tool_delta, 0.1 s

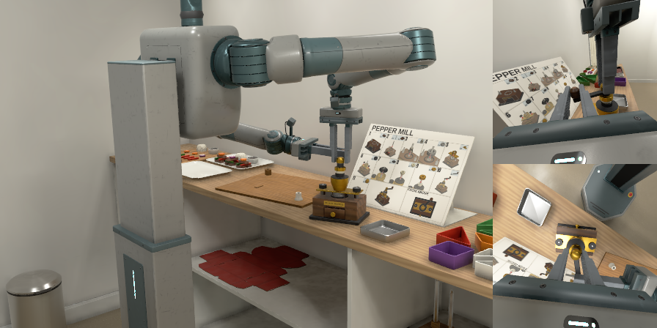R 292 407 1839, 0 100 0, -86 0 51, 33. L 314 405 1916, 88 9 -47, -47 0 -88, 22. Base. Camera 607, -1 22 98, 100 3 0

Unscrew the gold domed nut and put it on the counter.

R500501501500500575500 L500500500500500500487 B500500500
